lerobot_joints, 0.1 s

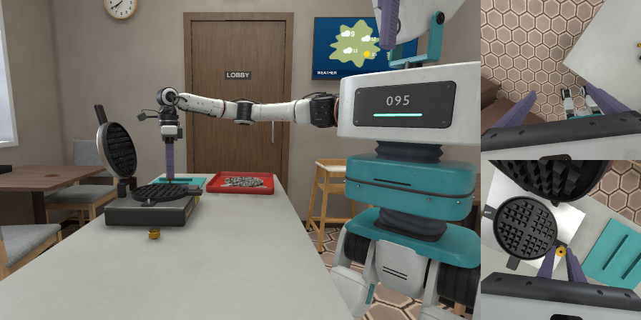R joints 79 82 -69 73 -94 99 -165, 404 -611 101, 0 0 -100, -41 -91 0, 26. L joints 130 22 -95 62 -60 115 -134, 475 157 387, 0 0 -100, 0 -100 0, 128. Torso joints 334. Base. Camera 829 217 290, -67 -73 -15, -74 67 1
{"right_j1.pos": 78.8, "right_j2.pos": 81.6, "right_j3.pos": -68.8, "right_j4.pos": 73.3, "right_j5.pos": -94.4, "right_j6.pos": 99.2, "right_j7.pos": -164.6, "right_grip.pos": 20, "left_j1.pos": 130.4, "left_j2.pos": 21.6, "left_j3.pos": -95.4, "left_j4.pos": 62.3, "left_j5.pos": -59.7, "left_j6.pos": 115.2, "left_j7.pos": -134.1, "left_grip.pos": 100, "t1.pos": 333.9, "forward.pos": 0.0, "left.pos": 0.0, "turn_left.pos": 0.0}

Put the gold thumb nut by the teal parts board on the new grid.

{"right_j1.pos": 78.6, "right_j2.pos": 81.7, "right_j3.pos": -68.9, "right_j4.pos": 73.3, "right_j5.pos": -94.3, "right_j6.pos": 98.8, "right_j7.pos": -164.5, "right_grip.pos": 0, "left_j1.pos": 130.4, "left_j2.pos": 21.6, "left_j3.pos": -95.4, "left_j4.pos": 62.4, "left_j5.pos": -59.7, "left_j6.pos": 115.2, "left_j7.pos": -134.1, "left_grip.pos": 100, "t1.pos": 333.9, "forward.pos": 0.0, "left.pos": 0.0, "turn_left.pos": 0.0}
